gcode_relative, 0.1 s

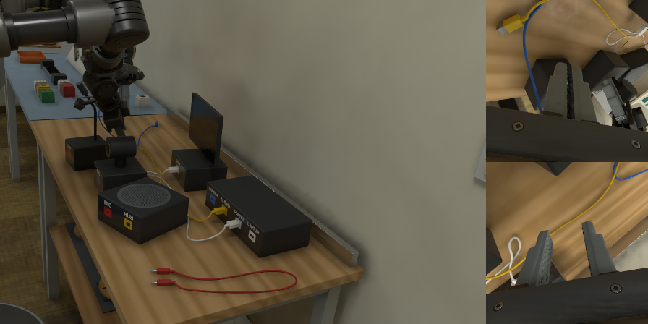R 445 165 124, 30 47 -83, -8 88 47, 33. L 456 382 149, 5 -64 -77, 51 -65 57, 3. Base. Camera 412 -1244 635, 26 89 -38, 96 -24 12

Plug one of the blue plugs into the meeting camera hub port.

T2 G91 G1 X4.3 Y-25.1 Z-7.3 A-2.8 B-3.1 C-2.4 S0.0
